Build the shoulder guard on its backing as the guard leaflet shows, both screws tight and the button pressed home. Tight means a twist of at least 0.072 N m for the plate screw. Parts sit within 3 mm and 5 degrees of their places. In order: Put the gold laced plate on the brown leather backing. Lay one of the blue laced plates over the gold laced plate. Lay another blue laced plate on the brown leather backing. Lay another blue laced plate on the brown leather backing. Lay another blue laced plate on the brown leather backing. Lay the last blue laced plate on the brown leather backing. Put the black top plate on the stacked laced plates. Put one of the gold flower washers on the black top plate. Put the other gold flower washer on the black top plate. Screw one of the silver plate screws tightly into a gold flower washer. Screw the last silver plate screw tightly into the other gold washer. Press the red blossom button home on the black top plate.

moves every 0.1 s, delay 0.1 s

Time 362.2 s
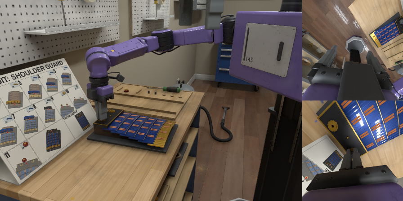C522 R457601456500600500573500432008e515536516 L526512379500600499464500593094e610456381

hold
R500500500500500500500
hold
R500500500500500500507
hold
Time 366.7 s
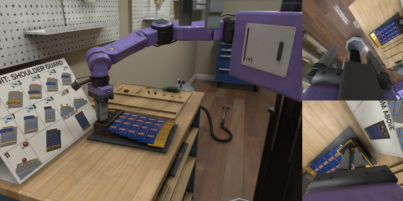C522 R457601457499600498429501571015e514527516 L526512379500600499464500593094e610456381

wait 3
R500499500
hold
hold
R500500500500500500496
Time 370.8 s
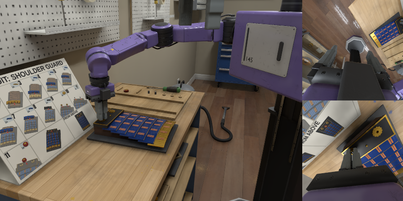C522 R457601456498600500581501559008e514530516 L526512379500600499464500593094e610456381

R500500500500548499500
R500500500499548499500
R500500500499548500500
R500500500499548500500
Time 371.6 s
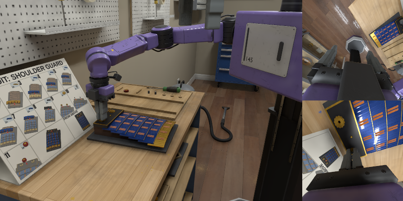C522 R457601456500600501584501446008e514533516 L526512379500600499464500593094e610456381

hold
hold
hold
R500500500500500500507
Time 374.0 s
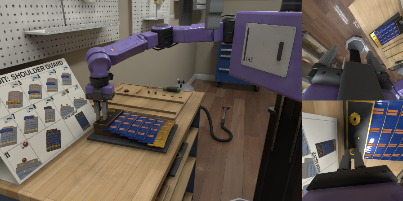C522 R457601456498600501600502499015e514531516 L526512379500600499464500593094e610456381

R500500500500462500500
R500500500500463500500
R500499500500462501500
R500500500500463501500
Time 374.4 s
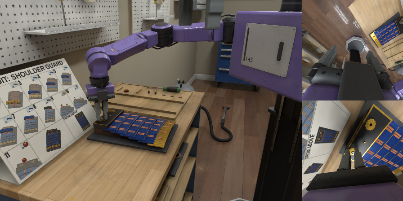C522 R457601456498600500590502544015e514530516 L526512379500600499464500593094e610456381

R500500500500462500500
R500500500500463500500
R500500500500462500500
R501499500500463500500
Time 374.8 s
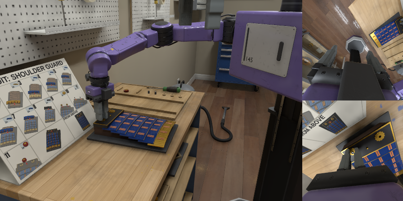C522 R457601456498600499560502580015e514529516 L526512379500600499464500593094e610456381

R500499500500463501500
R500499499500463501500
R500500500500462500500
R500500500501462500500
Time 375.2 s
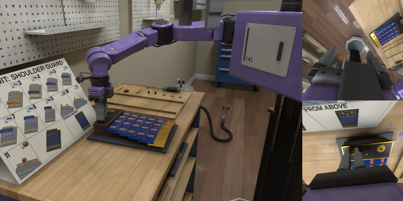C522 R457601456498600498519502598015e514528516 L526512379500600499464500593094e610456381

R500500500500462500500
R501500499500463501500
R501500500500463500500
R500500500500463500500
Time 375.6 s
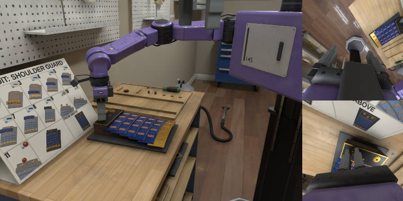C522 R457601456498600498472502596015e514527516 L526512379500600499464500593094e610456381

R500500500500462500500
R500500500500469501500
R500500500500482501500
R500500500500493500500
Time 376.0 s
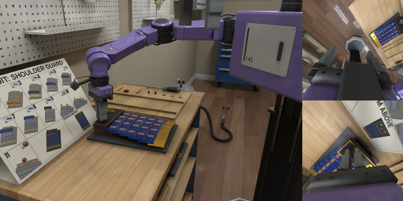C522 R457601456499600497433501574015e514526515 L526512379500600499464500593094e610456381

hold
hold
hold
hold
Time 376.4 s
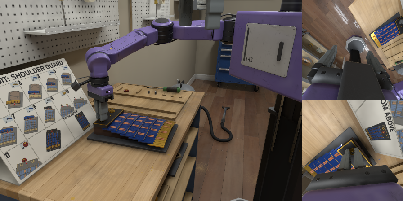C522 R457601456499600497429501570015e514526515 L526512379500600499464500593094e610456381

hold
R500499501500500500496
hold
R500499500500500500497
R500500500
hold
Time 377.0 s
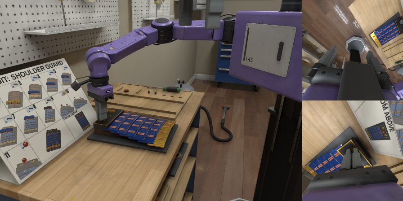C522 R457601457499600497429501570009e514526515 L526512379500600499464500593094e610456381

hold
R500500500500500500497
hold
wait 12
R500500500500509500500
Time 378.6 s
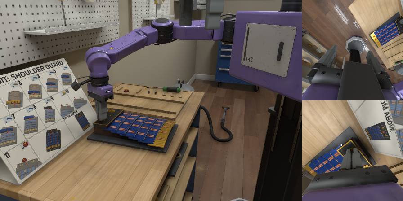C522 R457601457499600497429502570008e514526515 L526512379500600499464500593094e610456381

R500500500500525500500
R500500500500540500500
R500500500500547500500
R500500500500548500500
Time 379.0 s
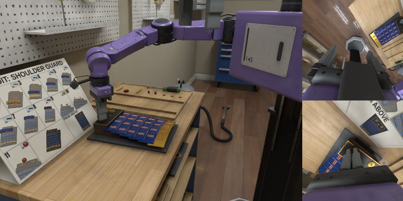C522 R457601456499600498454502589008e514526516 L526512379500600499464500593094e610456381

R500500500500548500500
R500500500500548500500
R500500500500549500500
R500500500499549499500
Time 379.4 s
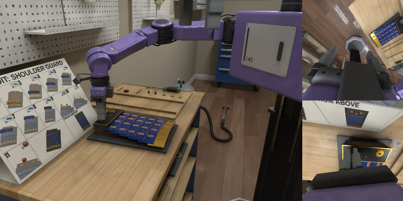C522 R457601456498600499512502599008e514527516 L526512379500600499464500593094e610456381

R500500500499549499500
R500500500500548500500
R500500500500548500500
R500500500500548500500
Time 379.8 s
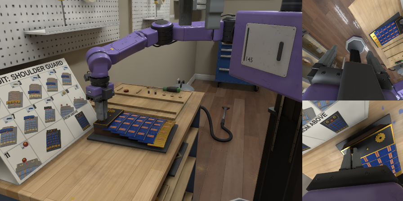C522 R457601456498600500566502575008e514528516 L526512379500600499464500593094e610456381

R500500500499549499500
R500500500500549499500
R500500500500549500500
R500500500500548500500
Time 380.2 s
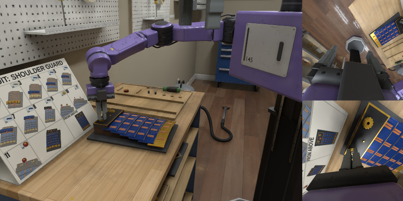C522 R457601456498600501597501524008e514529516 L526512379500600499464500593094e610456381

R500500500500548500500
R500500500499548500500
R500500500499548500500
R500500500499548500500
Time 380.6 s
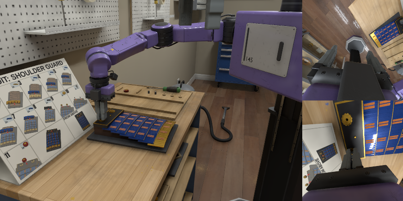C522 R457601456499600501594501466008e514530516 L526512379500600499464500593094e610456381

R500500500500540499500
R500500500500524499500
hold
hold
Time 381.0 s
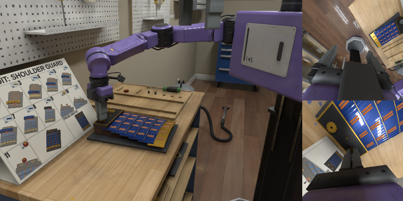C522 R457601456500600501571501430008e514531516 L526512379500600499464500593094e610456381

hold
R500500500500500500508
hold
hold
hold
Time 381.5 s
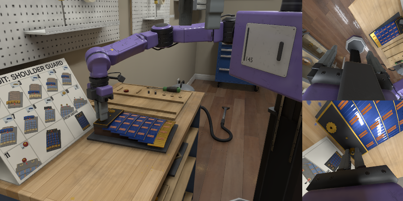C522 R457601456500600501571501429016e514531516 L526512379500600499464500593094e610456381

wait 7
R500500500500493500500
R500500500500481500500
R500500500500470500500
R500499500500464500500
